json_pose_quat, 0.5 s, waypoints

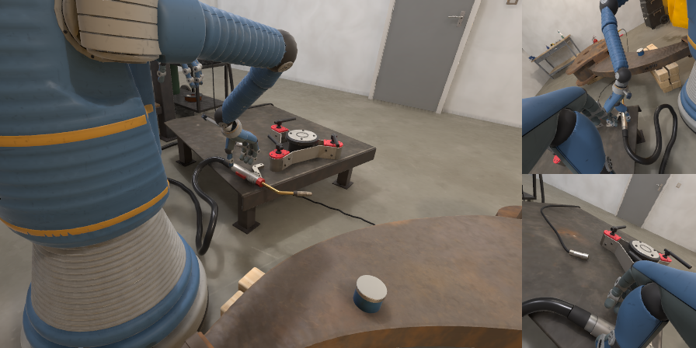R 684 76 83, 0 15 -99, 100 -3 0, 60, tips 26 32 198, 36 118 200, 7 118 200, -22 119 194. L 590 373 426, -1 -1 -100, -29 96 0, 154, tips 26 17 196, 37 -167 198, 7 -168 200, -22 -169 194. Camera -244 -802 744, 68 53 -50, 63 -77 4
{"right": {"position": [0.684, 0.076, 0.083], "rotation": [0.054, -0.715, -0.694, -0.054], "gripper": 0.060, "thumb": [0.026, 0.032, 0.198], "index": [0.036, 0.118, 0.200], "middle": [0.007, 0.118, 0.200], "ring": [-0.022, 0.119, 0.194]}, "left": {"position": [0.590, 0.373, 0.426], "rotation": [0.003, 0.146, -0.989, 0.003], "gripper": 0.154, "thumb": [0.026, 0.017, 0.196], "index": [0.037, -0.167, 0.198], "middle": [0.007, -0.168, 0.200], "ring": [-0.022, -0.169, 0.194]}}

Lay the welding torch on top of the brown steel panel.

{"right": {"position": [0.684, 0.076, 0.030], "rotation": [0.053, -0.716, -0.694, -0.055], "thumb": [0.027, 0.033, 0.198], "index": [0.037, 0.117, 0.199], "ring": [-0.022, 0.118, 0.194]}, "left": {"rotation": [0.003, 0.146, -0.989, 0.002], "index": [0.037, -0.167, 0.199]}}
